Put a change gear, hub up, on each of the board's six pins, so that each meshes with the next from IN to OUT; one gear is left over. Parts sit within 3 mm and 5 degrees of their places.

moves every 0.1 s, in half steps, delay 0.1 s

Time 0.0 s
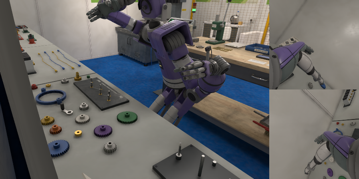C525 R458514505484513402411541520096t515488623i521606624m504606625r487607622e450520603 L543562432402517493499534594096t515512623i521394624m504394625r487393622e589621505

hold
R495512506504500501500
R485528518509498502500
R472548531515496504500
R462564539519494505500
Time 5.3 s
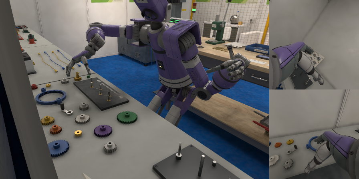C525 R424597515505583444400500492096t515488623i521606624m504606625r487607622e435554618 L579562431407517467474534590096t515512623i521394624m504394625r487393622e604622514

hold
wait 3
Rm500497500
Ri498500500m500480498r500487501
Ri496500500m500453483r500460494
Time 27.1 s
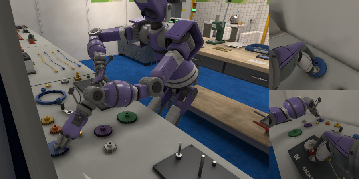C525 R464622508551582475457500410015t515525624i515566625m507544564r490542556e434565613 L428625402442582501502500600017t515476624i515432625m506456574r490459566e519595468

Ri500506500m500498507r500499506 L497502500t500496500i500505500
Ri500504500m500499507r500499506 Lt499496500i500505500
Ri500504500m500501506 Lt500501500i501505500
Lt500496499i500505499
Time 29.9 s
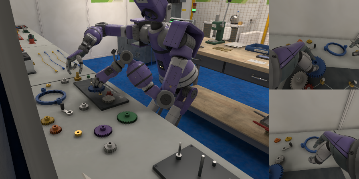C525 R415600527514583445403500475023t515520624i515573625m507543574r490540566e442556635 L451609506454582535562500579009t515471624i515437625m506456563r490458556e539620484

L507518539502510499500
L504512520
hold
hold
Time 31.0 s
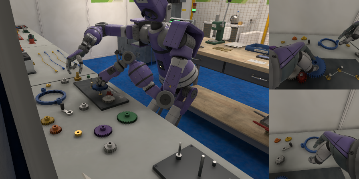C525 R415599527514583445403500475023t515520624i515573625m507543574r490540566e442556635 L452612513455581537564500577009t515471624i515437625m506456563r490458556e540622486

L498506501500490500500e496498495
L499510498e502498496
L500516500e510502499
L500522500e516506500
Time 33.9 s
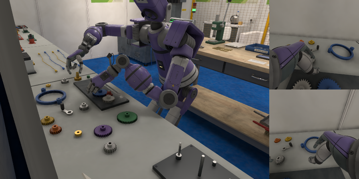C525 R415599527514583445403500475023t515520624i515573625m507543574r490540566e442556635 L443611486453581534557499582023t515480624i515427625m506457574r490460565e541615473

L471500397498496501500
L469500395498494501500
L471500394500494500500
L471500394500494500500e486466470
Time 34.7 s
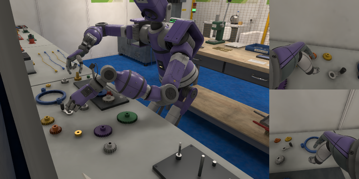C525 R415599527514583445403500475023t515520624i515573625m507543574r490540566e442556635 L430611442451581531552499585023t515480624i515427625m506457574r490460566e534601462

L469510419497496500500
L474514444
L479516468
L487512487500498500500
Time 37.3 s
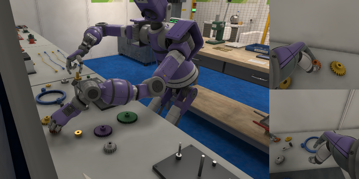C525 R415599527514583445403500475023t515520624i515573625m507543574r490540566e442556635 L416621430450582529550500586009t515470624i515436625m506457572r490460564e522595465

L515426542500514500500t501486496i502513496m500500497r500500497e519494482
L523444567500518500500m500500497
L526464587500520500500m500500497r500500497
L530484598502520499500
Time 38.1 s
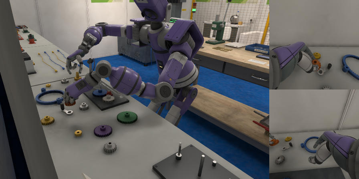C525 R415599527514583445403500475023t515520624i515573625m507543574r490540566e442556635 L428608464458582540569500572009t515470624i516437625m507456566r490459558e532604465

L530502601500520500500m500499497r500499498e519522510
L531502599500520500500
L531502599502518499500
L532500601502518499500
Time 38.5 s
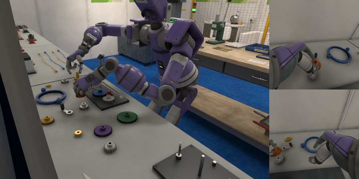C525 R415599527514583445403500475023t515520624i515573625m507543574r490540566e442556635 L435608485464582545578501562009t515470624i516437625m507455563r490458556e536609468

L530500601502520499500
L530500601502520499500
L531502599502518499500
L531502599501518502500
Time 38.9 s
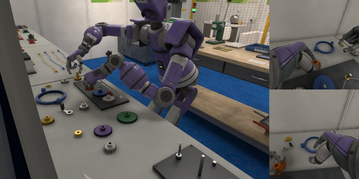C525 R415599527514583445403500475023t515520624i515573625m507543574r490540566e442556635 L442608506470582549586500552009t515470624i516437625m507455563r490458556e536613473

L531502599500518500500
L526504587500518500500
L525510576502516499500e497510518
L518516556502512499500
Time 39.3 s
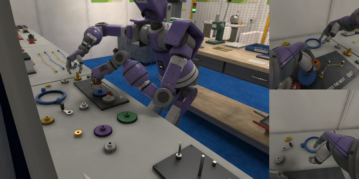C525 R415599527514583445403500475023t515520624i515573625m507543574r490540566e442556635 L449609525476582553591500541009t515470624i516437625m507455563r490458556e535616479

L511518535500508500500
L504512517
hold
hold
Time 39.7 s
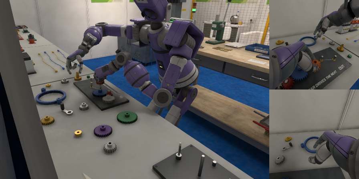C525 R415599527514583445403500475023t515520624i515573625m507543574r490540566e442556635 L450612529478582553593500537009t515470624i516437625m507455563r490458556e536617480

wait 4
L502504499
L502508499
L500514500t503486496r500499500
L498516501
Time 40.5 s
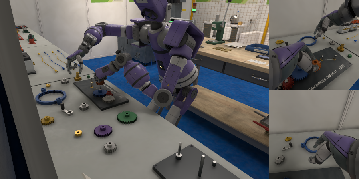C525 R415599527514583445403500475023t515520624i515573625m507543574r490540566e442556635 L450613529478582553593500537009t515470624i516437625m507455563r490458556e537618480

L500522500
L500526500
L500526500
L500524500
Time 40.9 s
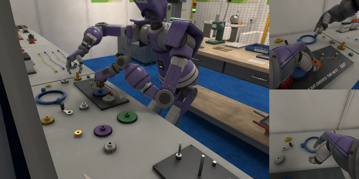C525 R415599527514583445403500475023t515520624i515573625m507543574r490540566e442556635 L450618529478582553593500537009t516470624i516436625m507455563r490457556e540619481

L500520500
L502516499t501486496
L500508500
hold
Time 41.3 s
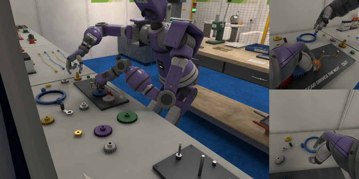C525 R415599527514583445403500475023t515520624i515573625m507543574r490540566e442556635 L450621529478582553593500537009t516470624i516436625m507455563r490457556e542620481

hold
hold
Le499490483
Le494472455
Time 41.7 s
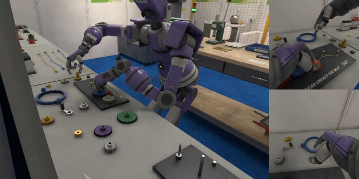C525 R415599527514583445403500475023t515520624i515573625m507543574r490540566e442556635 L450622529478582553593500537009t516470624i516436625m507455563r490457556e542620480

Le491458440
Le487452438
Lt500487496e486450443
Le487452451
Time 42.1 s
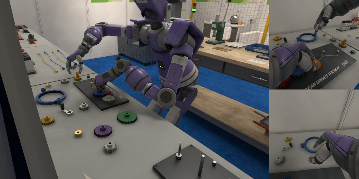C525 R415600527514583445403500475023t515520624i515573625m507543574r490540566e442556635 L450622529478582553593500538009t516470624i516436625m507455563r490457556e539610468

hold
hold
hold
L500502500t501489497i502512497
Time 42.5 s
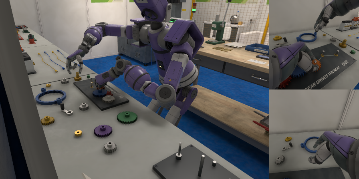C525 R415599527514583445403500475023t515520624i515573625m507543574r490540566e442556635 L450622529478582553593500538009t515470624i516436625m507455563r490457556e538607465

Lt500495499i500505499
Lt500501500i500499500
Lt500501500
L500502500t500502500i500498500
L500498500t500502500i500498500
L502476499t500505500i500496500m500500501
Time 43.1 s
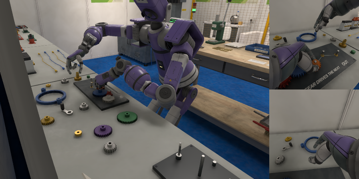C525 R415599527514583445403500475023t515520624i515573625m507543574r490540566e442556635 L450622529478582553593500538013t515472624i515434625m507455563r490457556e538607465

L502446499500496500500t500506500i500494500m500501505r500502504e477480491
L503420497500488500500t500505500m500500506r500503506e462470492
R503500497500498500500 L505404493502482499500t500503500m500500506r500502507
R517504483500494500500 L507398481500480500500m500500506r500501506
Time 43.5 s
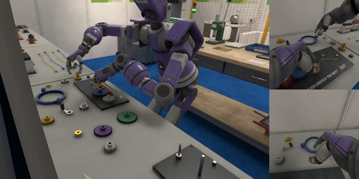C525 R415599527514583445403500475023t515520624i515573625m507543574r490540566e442556635 L451609529475582552590500543021t515478624i515428625m507456568r490459560e531602464

R534508466500490500500 L513400468499478498500i500499500m500501505r500500504
R554510447500484500500 L520412449499478498500t500501500
R570510434500478500500 L526424431500478500500r500500501e502454465
R576512429500478500500e474504435 L529454413500478500500r500500501
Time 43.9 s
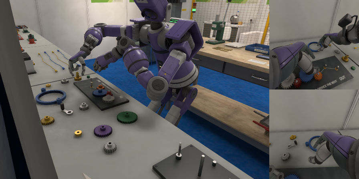C525 R423601519519583447406500466023t515520624i515573625m507543574r490540566e438558627 L453590520467582547582500557022t515479624i515427625m507457573r490460565e527593460

R577512427500478500500 L531474403499478498500
R577512427500476500500 L532490398499478498500m500500501
R574514430500478500500 L532498398500478500500
R577514427500478500500 L533500396500478500500
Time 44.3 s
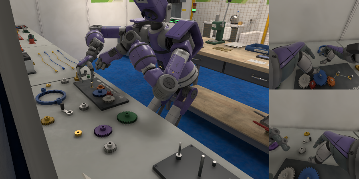C525 R440604503528583451413500451023t515520624i515573625m507543574r490540566e433560611 L459584499460582541572500569022t515479624i515427625m507457574r490460566e540590451

R579512426500478500500e490508414 L537500398499478498500
R576512426498476501500 L539500400499478498500
R575512427498476501500 L541502400500478500500e590478479
R577514427500476500500 L543500399500478500500
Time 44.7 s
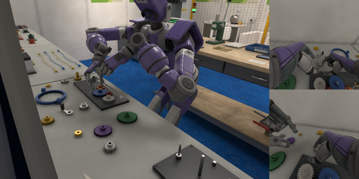C525 R456607488535583456423500437023t515520624i515573625m507543574r490540566e432562593 L466584478455582535560500580022t515479624i515427625m507457574r490460566e558587446

R577514427500478500500 L541500400500478500500
R577514427500478500500 L540500401499478498500
R574514430500478500500 L539500400499478498500
R570516434500480500500e525502421 L539500397500476500500
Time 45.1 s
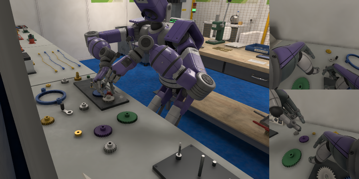C525 R472609472542583463434500425023t515520624i515573625m507543574r490540566e435565574 L475584456450582527547500588022t515479624i515427625m507457574r490460566e575582444

R560518444500482500500 L537500401500478500500
R545518460498486501500 L533500409497480500500
R529518476500492500500 L530500420497482500500
R514510488500496500500 L522500439500484500500
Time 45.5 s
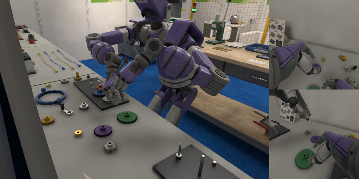C525 R484613462546583469444500417023t515520624i515573625m507543574r490540566e440566563 L482585435447583519533500594022t515479624i515427625m507457574r490460566e585577444

L515500459500490500500
L508500478
R500500500 L502500493500498500500
hold
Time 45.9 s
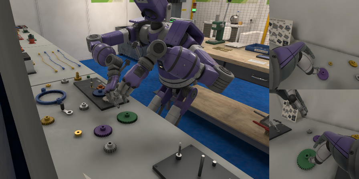C525 R485614461546583470445500417023t515520624i515573625m507543574r490540566e440566562 L484585427446583515527500596022t515479624i515427625m507457574r490460566e587576445

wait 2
L500500500
R500502500
R509516495
R517530489t500502500i500498500
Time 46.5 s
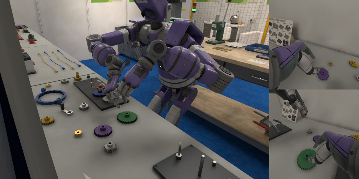C525 R485615461546583469445500417023t515520624i515573625m507543574r490540566e440567561 L484584427446582515527500596022t515479624i515427625m507457574r490460566e587576445

R523540484t500503500
R523542484t501508499i501493499m500500498r500500498
R521538488t500501500i500499500m500501501r499500500
R516528491t500505499i500495499m500500499r500500499
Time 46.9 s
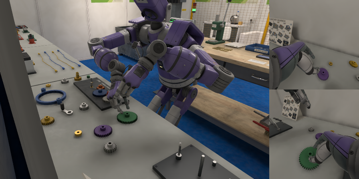C525 R490623457546583470445500417016t516525624i516569625m507543573r490540565e444573557 L484584427446583515527500596022t515479624i515427625m507457574r490460566e587576445

R506514495t499499501i499501501m500500502r500500501
R503506497t499503501i499497501
Ri500498501
Rt500505500i500494500
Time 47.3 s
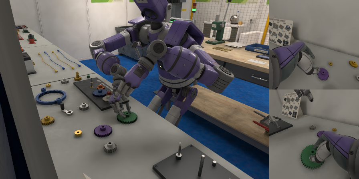C525 R491626456546583470445500417014t515526625i515568626m507543574r490540566e445575556 L484584427446582515527500596022t515479624i515427625m507457574r490460566e587576445

R500500500i501493500
Rt500501500i500494500
R500496500t500505499i500495499m500500499
R500476500t501511497i501491497m500500497r500500498
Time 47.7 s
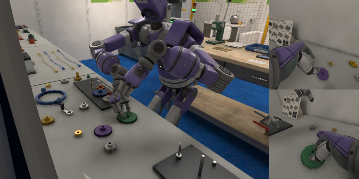C525 R491626456546583469445500417011t515528625i515564626m507543575r490540566e445575557 L484584427446582515527500596022t515479624i515427625m507457574r490460566e587576445

R498450504500502500500t501517495i502487495r500500497
R485430523500506500500t502517495i502486495m500500497
R468424545500510500500i503484495m500500497r500500497
R453442568500512500500m500500497r500500497
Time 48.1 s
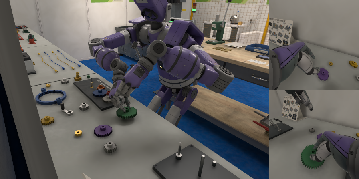C525 R489615459545583468442500418008t515530624i515563626m507543571r490540563e441568561 L484585427446582515527500596022t515479624i515427625m507457574r490460566e587576445

R443464582500512500500m500500497e459474584
R437484590500512500500m500500497r500500497e463482596 Le502494499
R434494592502512499500e470488604
R435500591502512499500m500500497r500501497e478494607
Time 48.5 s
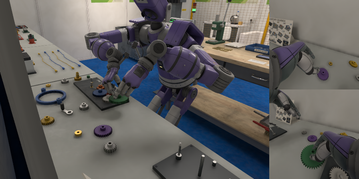C525 R477608476542583464435499424008t515530624i516563626m507543567r490540559e433564580 L484585427446582515527500596022t515479624i515427625m507457574r490460566e587575444

R437500592502512499500e484492612
R437500592500514500500m500500497r500501498e493490613
R437500590500512500500
R437500590500512500500
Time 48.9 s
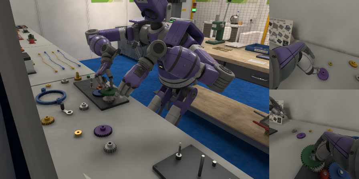C525 R464608496538583459428499431009t515530624i516563626m507544564r490541557e432562604 L484584427445582515527500596022t515479624i515427625m507457574r490460566e587575445

R435500591502512499500t503516496m500501499r500502499
R435500591502512499500
R435500591501512502500
R438502591501512502500
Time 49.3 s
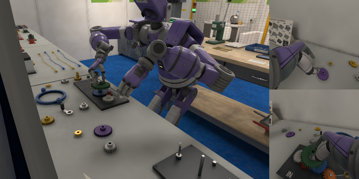C525 R450608515535583456422500438009t515530625i516563626m507544563r490543556e439560628 L484584427445582515527500596022t515479624i515427625m507457574r490460566e587575445

R438502588502512499500
R443506582502512499500
R448510572500512500500
R461516553500508500500
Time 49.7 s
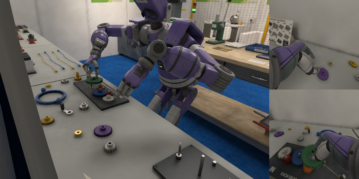C525 R438609533531583454417500445009t515530625i516563626m507544563r490543556e449558645 L484584427446582515527500596022t515479624i515427625m507457574r490460566e587575445

R476518533500506500500
R489512515
hold
R500500500
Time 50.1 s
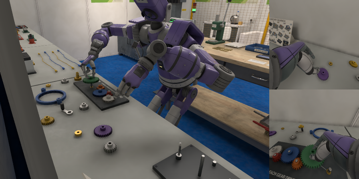C525 R434611539529583453415500448009t515530625i516563626m507544563r490543556e452558648 L484584427446582515527500596022t515479624i515427625m507457574r490460566e587575444

hold
hold
hold
hold
R502504499503502500500
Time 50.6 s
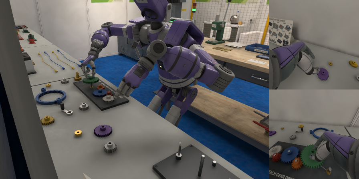C525 R434612539529583453415500448009t515530625i516563626m507544563r490543556e452558648 L484584427446582515527500596022t515479624i515427625m507457574r490460566e587575445

R503510500506504500500
R503514500504504502500
R500516500
R500522500
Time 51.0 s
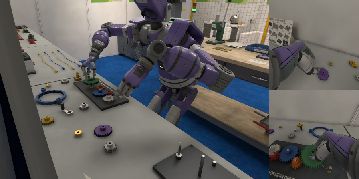C525 R434614539527585454414500450009t515530625i516563626m507544563r490543556e451559647 L484584427446582515527500596022t515479624i515427625m507457574r490460566e587575444

R500526500
R500526500
R500522500e495500494
R500518500
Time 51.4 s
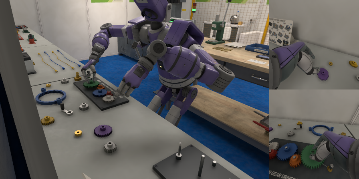C525 R434620539527585454414501450009t515530625i516563626m507544563r490543556e450560646 L484585427446583515527500596022t515479624i515427625m507457574r490460566e587575444

R500512500
R501508502
R500502500
hold
